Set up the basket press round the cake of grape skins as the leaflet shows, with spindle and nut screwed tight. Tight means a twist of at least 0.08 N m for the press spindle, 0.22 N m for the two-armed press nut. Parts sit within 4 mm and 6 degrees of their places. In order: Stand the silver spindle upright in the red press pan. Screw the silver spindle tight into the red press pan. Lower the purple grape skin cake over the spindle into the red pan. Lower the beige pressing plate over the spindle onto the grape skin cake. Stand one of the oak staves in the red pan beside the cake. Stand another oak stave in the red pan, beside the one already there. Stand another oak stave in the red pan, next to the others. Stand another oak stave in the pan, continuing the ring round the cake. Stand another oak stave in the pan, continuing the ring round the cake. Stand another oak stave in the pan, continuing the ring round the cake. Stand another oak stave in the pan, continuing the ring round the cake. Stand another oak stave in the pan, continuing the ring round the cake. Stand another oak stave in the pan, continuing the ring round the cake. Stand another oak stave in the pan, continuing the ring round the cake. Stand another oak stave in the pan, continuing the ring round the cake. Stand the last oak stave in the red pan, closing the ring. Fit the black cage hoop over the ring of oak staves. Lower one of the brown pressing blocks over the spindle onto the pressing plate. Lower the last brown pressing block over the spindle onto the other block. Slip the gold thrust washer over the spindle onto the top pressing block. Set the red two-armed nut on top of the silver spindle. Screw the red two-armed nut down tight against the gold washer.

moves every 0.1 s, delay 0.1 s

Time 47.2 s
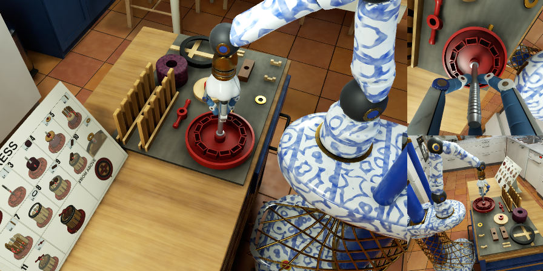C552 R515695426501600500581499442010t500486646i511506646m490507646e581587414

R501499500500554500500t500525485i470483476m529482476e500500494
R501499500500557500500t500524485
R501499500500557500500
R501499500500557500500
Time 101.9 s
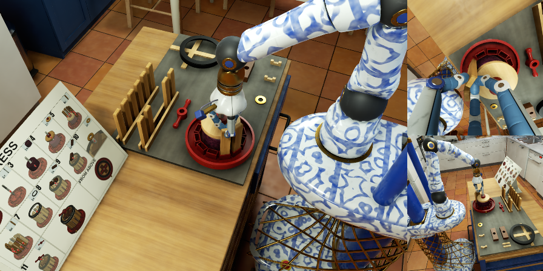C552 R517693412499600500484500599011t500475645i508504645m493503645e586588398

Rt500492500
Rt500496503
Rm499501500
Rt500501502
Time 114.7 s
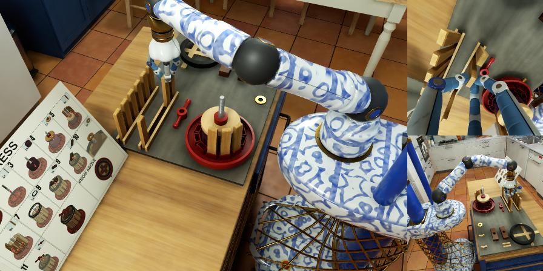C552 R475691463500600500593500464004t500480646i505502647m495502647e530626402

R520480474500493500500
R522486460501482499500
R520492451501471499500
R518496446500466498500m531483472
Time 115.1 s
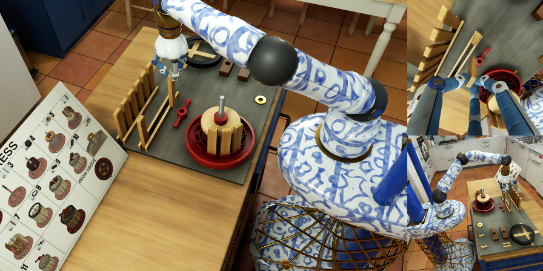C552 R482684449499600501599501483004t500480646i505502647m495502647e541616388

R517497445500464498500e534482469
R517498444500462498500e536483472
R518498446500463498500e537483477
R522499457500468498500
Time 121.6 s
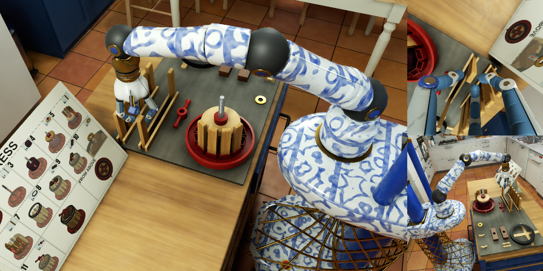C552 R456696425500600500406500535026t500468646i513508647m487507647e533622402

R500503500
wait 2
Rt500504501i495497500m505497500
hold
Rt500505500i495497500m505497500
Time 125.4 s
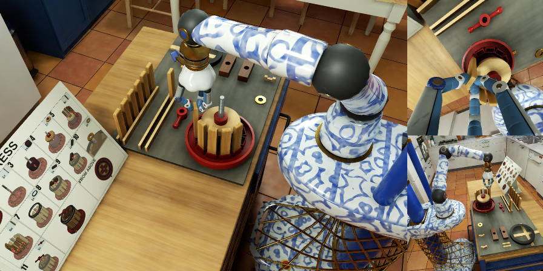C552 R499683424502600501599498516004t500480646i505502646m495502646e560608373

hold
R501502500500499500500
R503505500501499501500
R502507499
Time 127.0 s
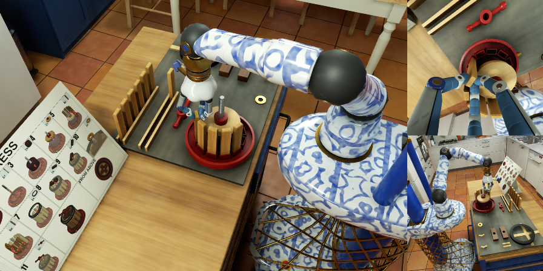C552 R499692424502600502598498517008t500477645i506502646m494502646e559610372

Rt500490497i507505500m493505500
Rt500493501i505504501m495504501
Rt500498503
hold
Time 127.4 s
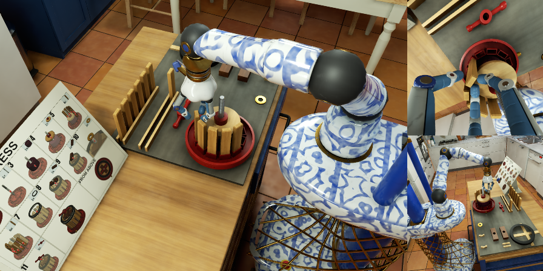C552 R499692424502600502598498517026t500466645i512507646m488507646e559610372

hold
hold
Ri501500500
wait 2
R500492500
R499482501
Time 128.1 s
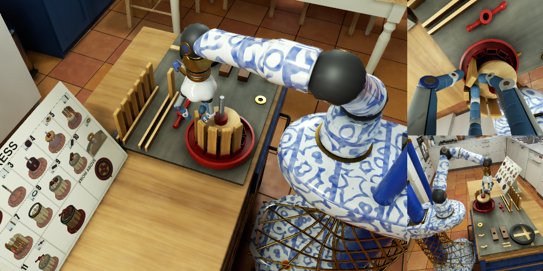C552 R499691424502600502598498517026t500468647i513507647m487508647e559610372

R497471507500502500500
R493465516499505500500
R486476532499510500500
R480493546500515501500
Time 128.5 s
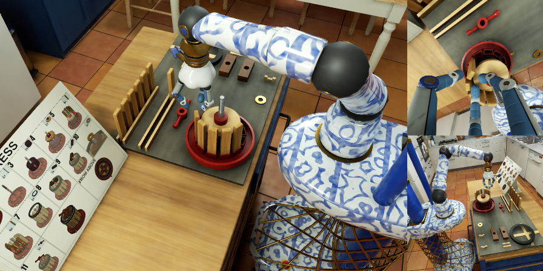C552 R497679429501600501599499512026t500468647i513507647m487508647e557608378

R477503553500518501500
R478506554500518501500
R478509553500517501500e463522537
R479512550500515501500e467524538
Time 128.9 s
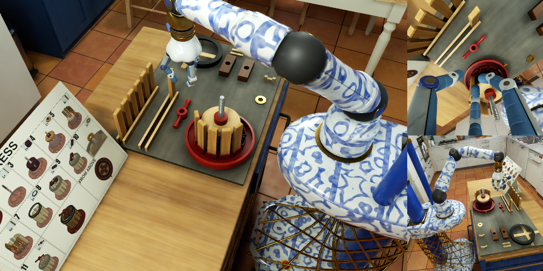C552 R487680451501600501599499486026t500468647i513507647m487508647e540616393

R480516546500513502500
R483519541500511502500
R488517530500507501500
R492512519500504501500
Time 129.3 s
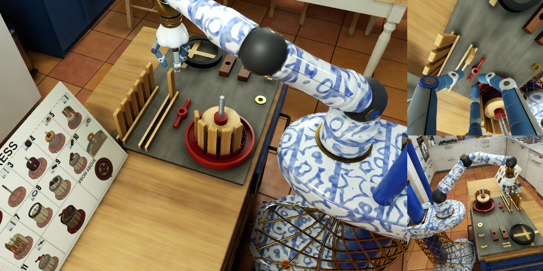C552 R479687470501600500595499468026t500468647i513507647m487508647e530625408

R496506509
hold
hold
hold
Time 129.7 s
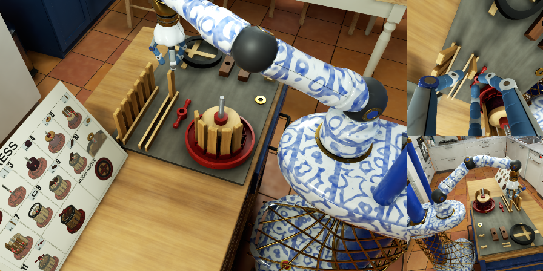C552 R478689473501600500594499466026t500468647i513507647m487508647e529626410

R501508498
R502515497500501501500
R501517497
R500516499
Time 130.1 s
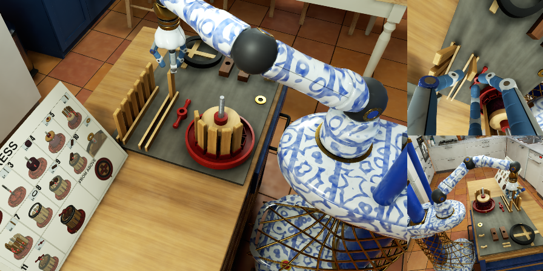C552 R478693473500600500594500465026t500468647i513507647m487508647e528627409

R500510500
hold
hold
hold
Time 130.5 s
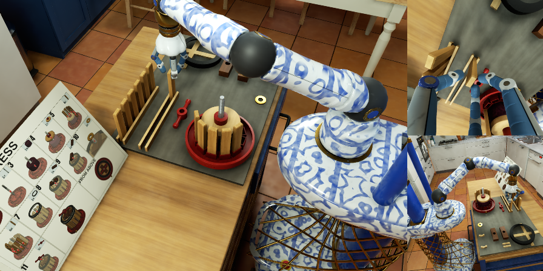C552 R478697472500600500594500465026t500468647i513507647m487508647e528628408

Rt500503500i497499500m502498500
Rt500505500i495498500m504497500
Rt500505500m504497500
Rt500505500i495497500m505497500
Rt500505500i495497500m505497500
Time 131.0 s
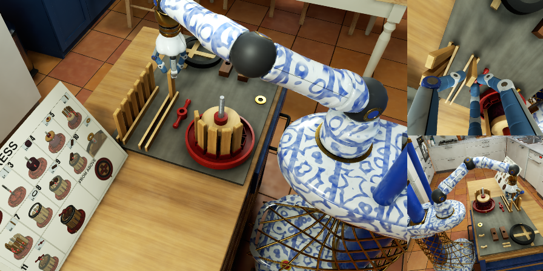C552 R478697472500600500594500465017t500473647i509506647m490505647e528628408

Rt500505500i495497500m505497500
Rt500505500
Rt500505500
Rt500505498i491495495m509495495
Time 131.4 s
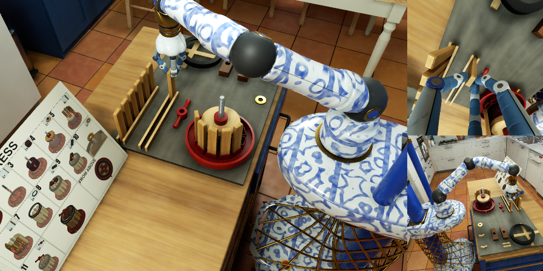C552 R478697472500600500594500465009t500478647i507504648m493503648e528628408

Rt500514493i480488485m520489485
R500495500t500523487i470483474m530483474
R500488500t500524486i469483471m531483471
R501482500t500524487i469483472m531483472
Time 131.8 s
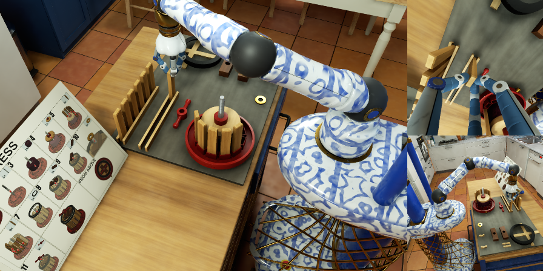C552 R478695472499600500594500465005t500480646i505502647m495502647e529627409

R502478498e503495498
R509477487e508489485
R517480472500500499500
R520486459
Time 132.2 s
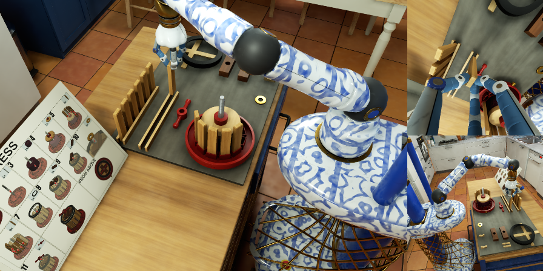C552 R481686468499600500594501465004t500480646i505502646m495502646e533622402

R518492451500500498500
R517495447
R517496447500500498500
R520498453e525494464
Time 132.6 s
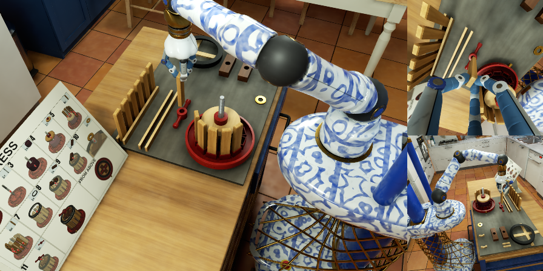C552 R489683447500600500594500465004t500480646i505502646m495502646e544615384

R522501463499500498500
R521502475
R518502485
R510502493
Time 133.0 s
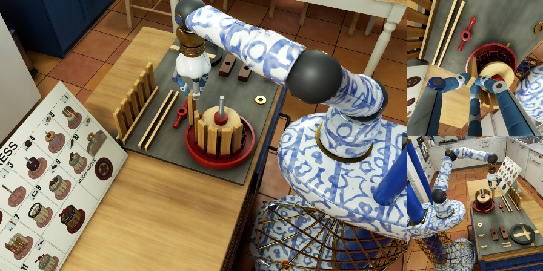C552 R498683433501600500594499465004t500480646i505502646m495502646e554613374

hold
R500500500500499499500
R500500500
hold
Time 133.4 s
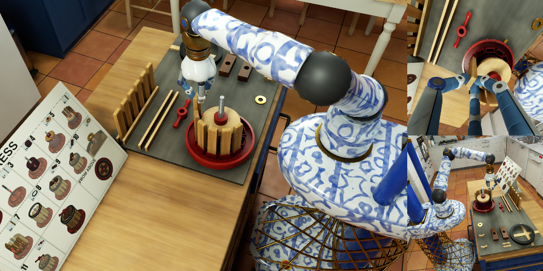C552 R499683432502600500594498466004t500480646i505502646m495502646e554613374

R501503499
R502506498500499500500
R502507499
R501507500
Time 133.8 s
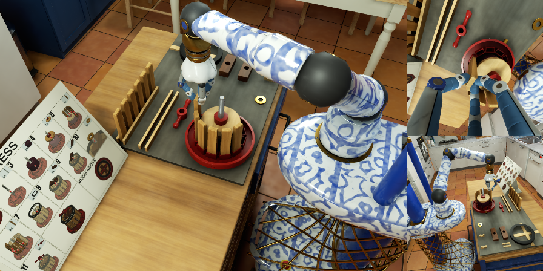C552 R500685431502600500594498467004t500480646i505502646m495502646e554613373

R500509500
R500511500
R501512500
R501511500
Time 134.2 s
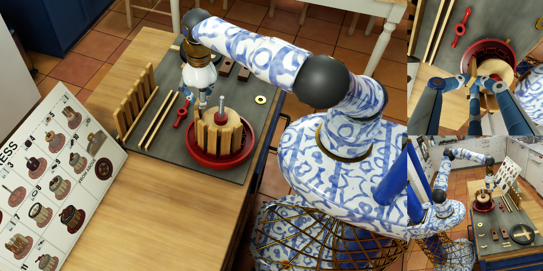C552 R500690431502600500594498467004t500480646i505502646m495502646e553614373

R500507500
hold
R500501500
hold
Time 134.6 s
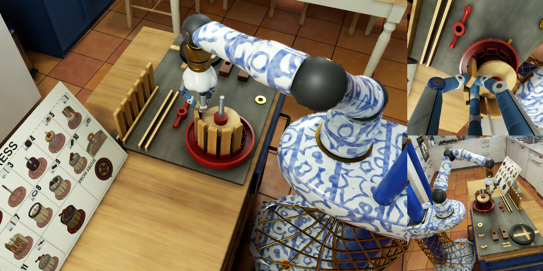C552 R500692432502600500594498467004t500480645i505502646m495502646e553615373

Rt500505497i484491488m516491488
Rt500489498i506504500m494504500
Rt500491497i506504500
Rt500492496i506505500m494506500
Rt500492501i506504501m495504501
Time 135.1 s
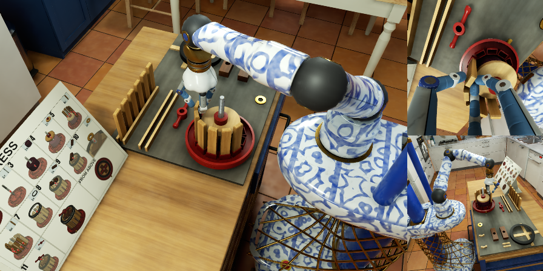C552 R500692431502600500594498467018t500471643i510505646m490505646e553615373

Rt500496503
Rt500499504
hold
hold
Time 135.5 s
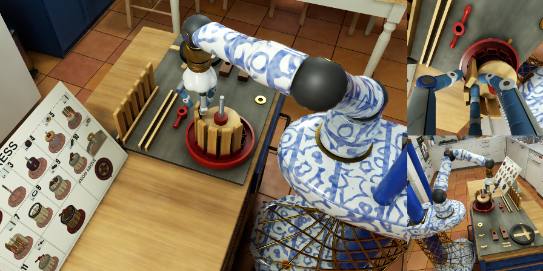C552 R500692431502600500594498467026t500467646i514508647m487507647e553615373

hold
hold
hold
R500490500
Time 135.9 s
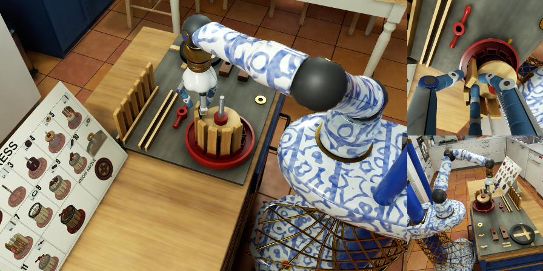C552 R500692431502600500594498467026t500468646i514508647m487507647e553615373

R499478500500498500500
R493467502500487501500
R486464505499475501500
R479477508499462500500
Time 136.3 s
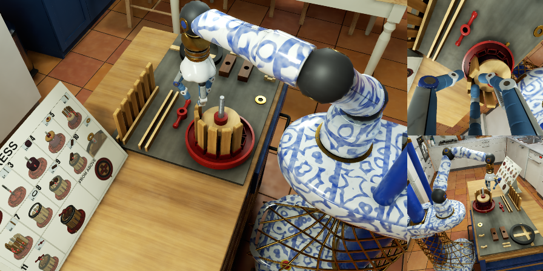C552 R497679432501600500599499486026t500468646i514508647m487507647e555609377

R474494510500453501500e489495525
R471502511500448501500e486499524
R472503510500447501500e485500525
R472503510499448502500e486501525
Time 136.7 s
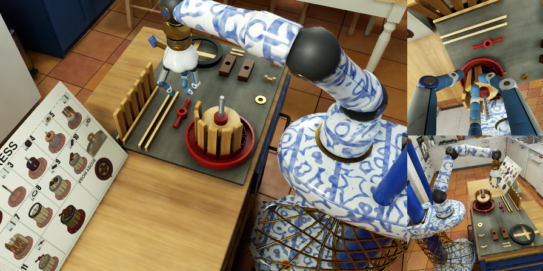C552 R485679437502600501582498557026t500468646i514508647m487507647e549608388

R471503511499447502500e485504525
R471503511500448502500
R471503510500448502500
R472503510500448502500
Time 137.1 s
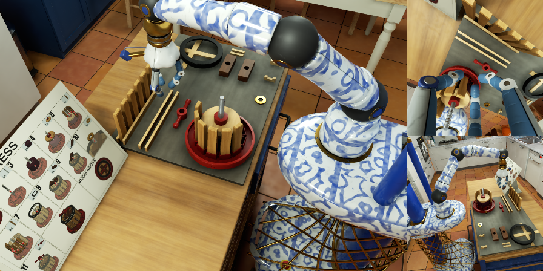C552 R472680441500600501516499599026t500468646i514508647m487507647e542611399

R472503511501448502500
R470505511501447501500
R469507511500448501500e479523526
R466512513500449501500e476532529
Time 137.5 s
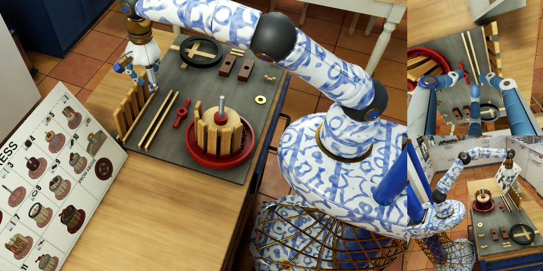C552 R459682446499600501441499580026t500468646i514508647m487507647e533619411

R465517513501453502500
R471517512501464502500
R479514509500476501500
R489508504500488501500
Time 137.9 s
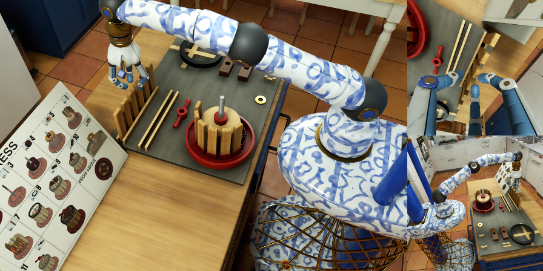C552 R447688450498600501407498537026t500468646i514508647m487507647e524635424

hold
hold
hold
R499508502
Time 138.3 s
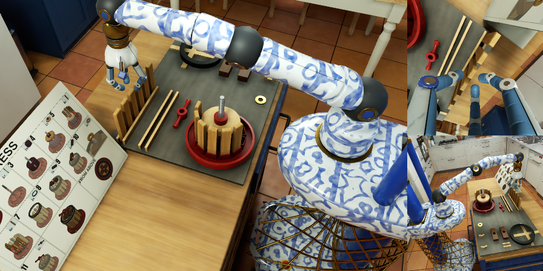C552 R446689450498600501406497534026t500468646i514508647m487507647e524636424

R499516502
R499519501
R499517501
R500510501
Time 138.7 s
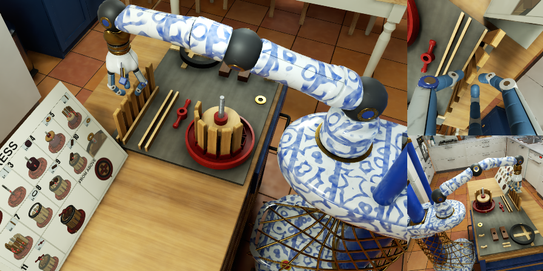C552 R445697451498600501406497534026t500468646i514508647m487507647e523637423

hold
hold
Rt500502500i497499500m503498500
Rt500504500i495497500m504497500
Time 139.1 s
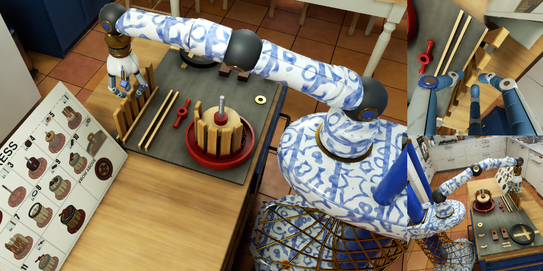C552 R445697451498600501406497534025t500468646i513508647m487507647e524637423

Rt500504500m505497500
Rt500504501i495497500m505497500
Rt500504501i495497500m505497500
Rt500505500i495497500m505497500
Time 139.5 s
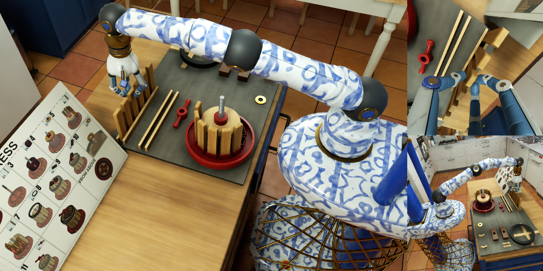C552 R445697451498600501406497534013t500473647i508504647m493504647e524637423

Rt500506499i496498499
Rt500506500m503499499
Rt500502500i496498498m504499498
R500499500t500510496i484492490m516492490
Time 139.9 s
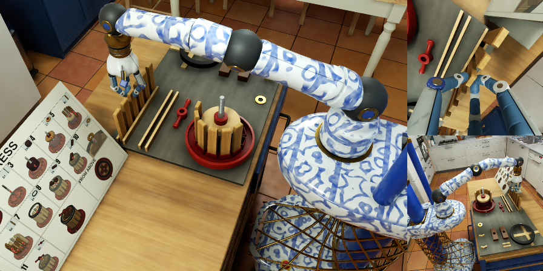C552 R445697451498600501406497534009t500478647i507504648m494503648e524637423

R500494500t500519490i474485480m526485479
R500488500t500525486i468482471m532482471
R501482500
R503479499500499500500i468483472m532482471
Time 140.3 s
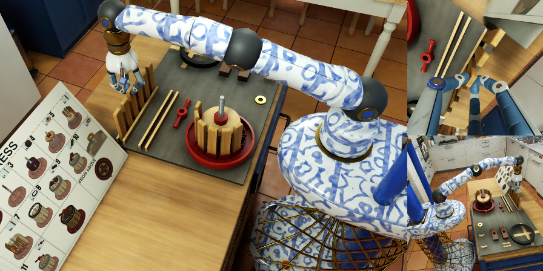C552 R445693451497600501406497534005t500480646i505502647m495502647e524637424

R515478495500495500500
R529479491500488499500
R536485490500472499500
R533493494500457499500e525463484
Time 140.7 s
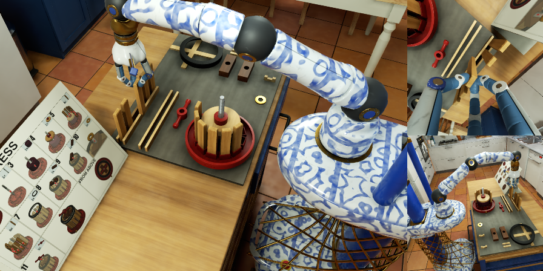C552 R456684448497600501401497513004t500480646i505502647m495502647e532620417

R531497496501450498500e523470490
R530498497501450498500e523474497
R530498497501450499500e524476501
R530497497500449499500e525477503
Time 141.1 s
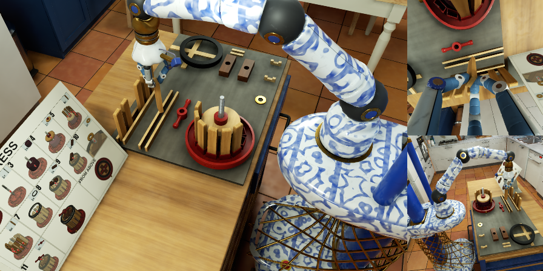C552 R469684447498600500419499441004t500480646i505502647m495502647e543608414

R530497497500449498500e524479504
R530498497500449499500
R530498497500450499500
R530497497499450499500
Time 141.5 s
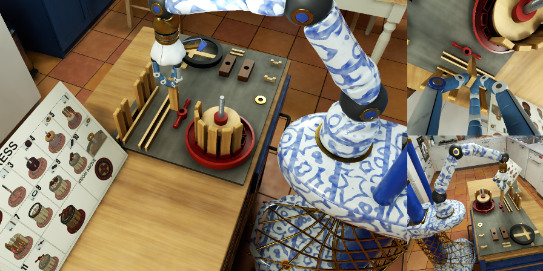C552 R482683446500600499483499401004t500480646i505502647m495502647e555598417

R529497497499450499500m532483471
R529498496499451499500
R531499492499459500500
R531501488499469500500
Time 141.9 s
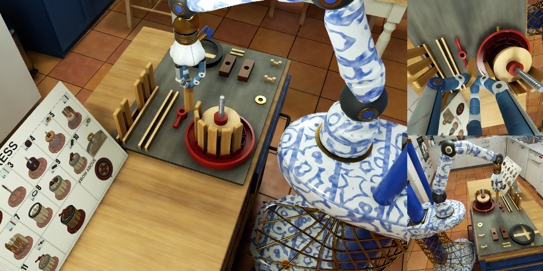C552 R496682443502600498551497414004t500480646i505502647m495502647e567592419

R525502487500482499500
R517502489500494499500
R509501493
hold
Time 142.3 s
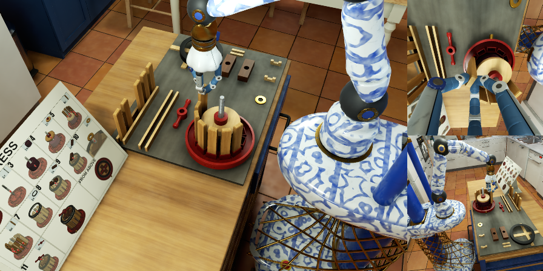C552 R504683439502600498564497423004t500480646i505502647m495502647e574589418

hold
hold
R502503499500500499500
R503506499
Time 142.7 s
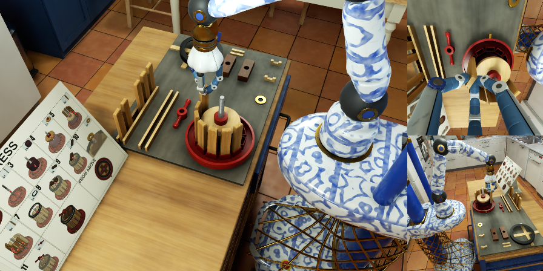C552 R504684439503600498564496423004t500480646i505502647m495502647e574589418

R502507499
R500507500
R500510500
R501512500
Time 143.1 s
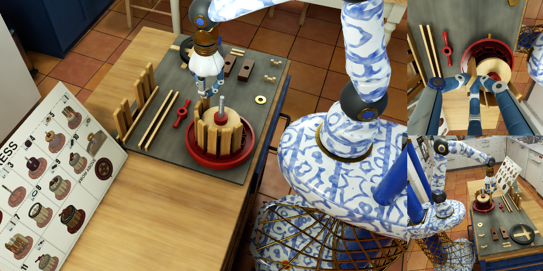C552 R505688438504600498564496423004t500480646i505502647m495502647e573589418

R500512500
R500511500
R500507500
hold
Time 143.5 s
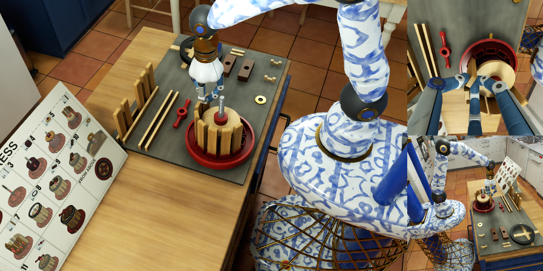C552 R505692438503600498564496423004t500480646i505502647m495502647e571590419

hold
hold
Rt500489499i501501498m500501498
Rt500490498i506505500m494505500
Rt500492497i506505500
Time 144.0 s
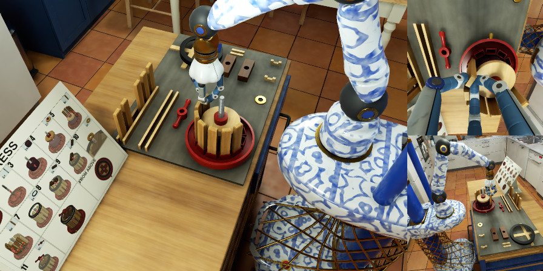C552 R505692438503600498564496423011t500473645i507502646m494502646e571590419

Rt500490499i506505500m493505500
Rt500495502i504503500m495503500
Rt500498503
Rt500502502
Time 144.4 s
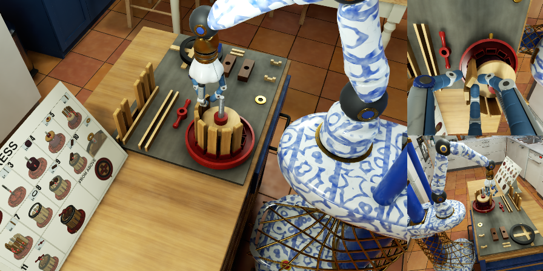C552 R505692438503600498564496423026t500466645i513507646m487507646e571590419

Rt500502501
hold
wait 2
R500490500
R499479501499502500500
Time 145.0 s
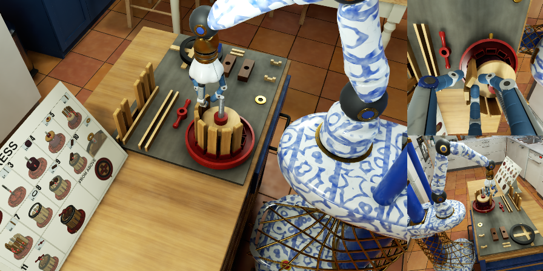C552 R505691438503600498564496423026t500468646i513508646m487508646e572590419

R493468503500511500500
R485464507501522500500e498501496
R475478510501535499500
R468494512501546499500
